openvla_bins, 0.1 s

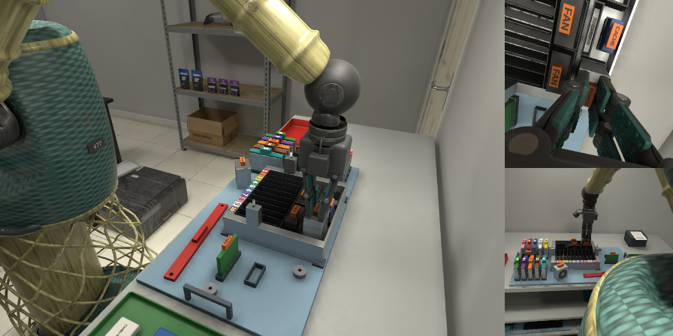R 129 72 608, 1 86 51, 90 21 -38, 12. Base. Camera 1372, -1 -86 -51

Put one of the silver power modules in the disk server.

128 130 129 128 128 128 0 128 128 128
